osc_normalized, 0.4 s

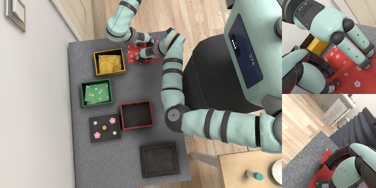R 346 -244 13, -3 0 -100, -99 16 3, 29, tips 12 19 104, 18 60 105, 4 60 105. L 353 -176 12, 3 0 -100, -99 17 -3, 12, tips 14 -30 102, 17 -52 103, 3 -56 104. Base. Camera 440 169 918, -3 -21 -98, -97 23 -2

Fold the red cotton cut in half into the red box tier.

[0.000, 0.003, 0.006, 0.000, 0.000, 0.000, 0.25, 0.000, 0.000, 0.000, 0.000, 0.000, 0.000, 0.000, 0.000, 0.000, -0.001, -0.004, 0.023, 0.000, 0.000, 0.000, 0.56, -0.009, 0.050, 0.013, 0.000, -0.034, 0.009, 0.000, -0.017, 0.008, 0.000, 0.000, 0.000]
